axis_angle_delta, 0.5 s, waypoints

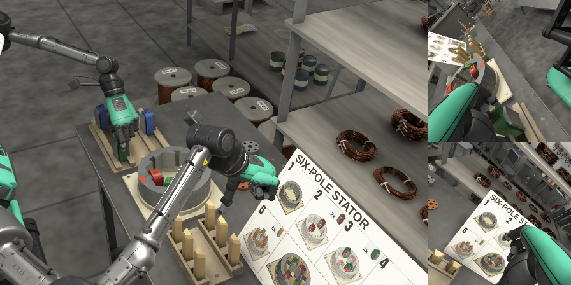R 535 -338 1075, 0 0 -100, 100 0 0, 72, tips 15 -12 123, 15 106 124, 6 44 75, -10 40 66, -21 39 59. L 433 187 880, 0 0 -100, 0 100 0, 32, tips 16 -14 124, 15 -79 126, 6 -43 74, -10 -41 66, -21 -39 59. Camera 132 -879 1742, 39 68 -62, 88 -47 4

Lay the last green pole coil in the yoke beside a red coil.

right position: 0.0 0.0 0.0; gripper: 7.1; thumb: 0.0 0.0 0.0; index: 0.0 0.0 0.0; middle: 0.0 -0.1 0.0; ring: 0.0 0.0 0.0; little: 0.1 0.0 0.0
left position: 0.1 -0.1 0.0; rotation: -0.01 -0.96 0.29 0.1; gripper: 3.1; thumb: -0.1 -0.3 0.0; index: 0.0 0.2 0.0; middle: 0.0 0.0 -0.1; ring: 0.0 0.0 0.0; little: 0.1 0.0 0.0
